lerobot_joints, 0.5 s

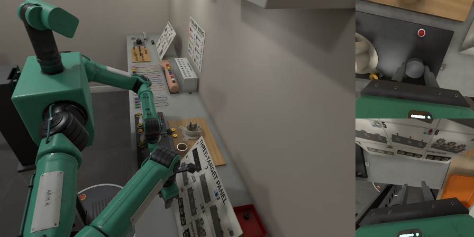R joints 108 97 -113 137 -95 89 -148, 339 -425 198, 0 0 -100, 15 -99 0, 36. L joints 62 11 -94 108 61 -90 89, 387 -66 26, 0 0 -100, -15 -99 0, 49. Torso joints 689. Base. Camera 215 -825 900, 29 73 -62, 94 -34 3
{"right_j1.pos": 108.3, "right_j2.pos": 97.1, "right_j3.pos": -112.6, "right_j4.pos": 137.3, "right_j5.pos": -94.7, "right_j6.pos": 88.6, "right_j7.pos": -147.8, "right_grip.pos": 33, "left_j1.pos": 61.6, "left_j2.pos": 10.5, "left_j3.pos": -94.0, "left_j4.pos": 107.6, "left_j5.pos": 60.5, "left_j6.pos": -90.1, "left_j7.pos": 89.2, "left_grip.pos": 44, "t1.pos": 689.1, "forward.pos": 0.0, "left.pos": 0.0, "turn_left.pos": 0.0}

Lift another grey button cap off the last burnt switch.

{"right_j1.pos": 108.3, "right_j2.pos": 97.1, "right_j3.pos": -112.6, "right_j4.pos": 137.3, "right_j5.pos": -94.7, "right_j6.pos": 88.6, "right_j7.pos": -147.8, "right_grip.pos": 33, "left_j1.pos": 62.0, "left_j2.pos": 10.7, "left_j3.pos": -93.5, "left_j4.pos": 108.2, "left_j5.pos": 61.0, "left_j6.pos": -90.7, "left_j7.pos": 89.4, "left_grip.pos": 36, "t1.pos": 689.1, "forward.pos": 0.0, "left.pos": 0.0, "turn_left.pos": 0.0}
